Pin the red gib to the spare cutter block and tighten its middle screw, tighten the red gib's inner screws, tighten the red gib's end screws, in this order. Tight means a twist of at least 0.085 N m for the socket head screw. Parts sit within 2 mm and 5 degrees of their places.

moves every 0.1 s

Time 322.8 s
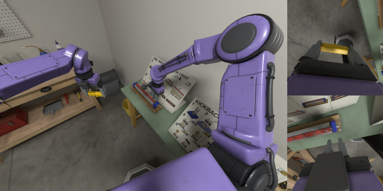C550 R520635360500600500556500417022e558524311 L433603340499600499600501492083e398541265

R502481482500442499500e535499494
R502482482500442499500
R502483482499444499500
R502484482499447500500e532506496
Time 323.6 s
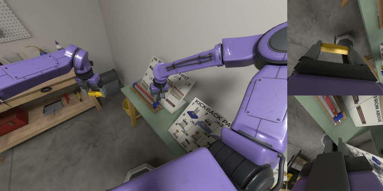C550 R520624350501600501597499522022e578525307 L433603340499600499600501492083e398541266

R499500500499499500500
R500500500
hold
hold
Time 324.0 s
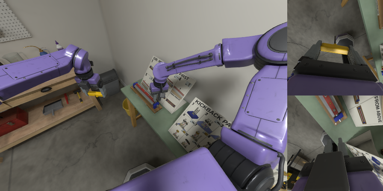C550 R520624350500600500597499523022e579525308 L433603340499600499600501492083e398541265

B495500495
B487500487
B477500477
B468501468
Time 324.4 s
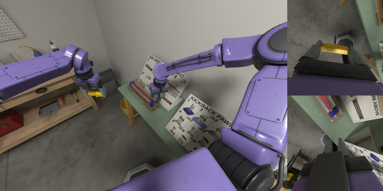C550 R521624349501600500597499522022e578525309 L433604340500600499600500492083e398541265

R504498496 L504497496 B459502459
B451502453
B445503448
L500499498 B439503441
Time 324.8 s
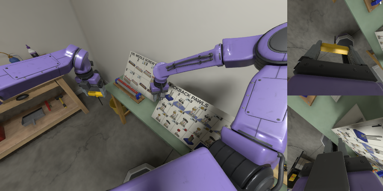C550 R521624350500600500597500522022e575525312 L433603340499600499600501492083e396541265

B435504437
L501498498 B431504434
R501499498 B429504432
B429504432
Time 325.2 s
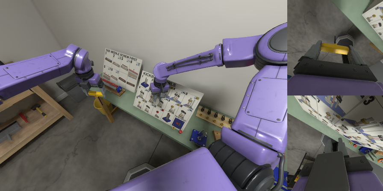C550 R521624350500600500597500522022e575525313 L433603340499600499600501492083e395541266

L499500499 B430505432
B432504434
B436504439
B441503444
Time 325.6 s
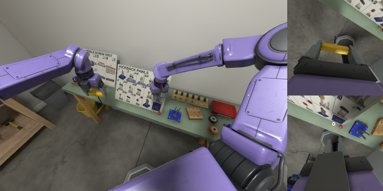C550 R521624350500600500597500522022e575525313 L433603340499600499600501492083e396542267

B447503449
R498500501 B454502456
B462502463
L497501501 B471502473
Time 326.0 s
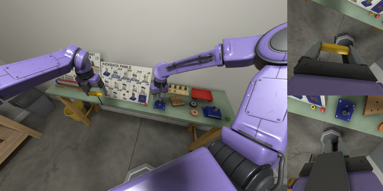C550 R521624350500600500597500522022e577525311 L433603341499600500600501492083e397542267

R498501502 B480501482
R497501502 L496501502 B490501492
hold
hold
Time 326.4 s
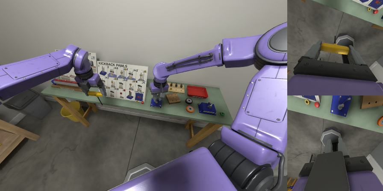C550 R520624350500600500597500522022e579525308 L433603340499600500600501492083e398542266

hold
hold
hold
hold
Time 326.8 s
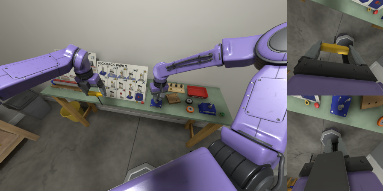C550 R520624350500600500597500522022e578525308 L433603340499600499600501492083e398542266

hold
hold
R507504505 B500500500
R518508511
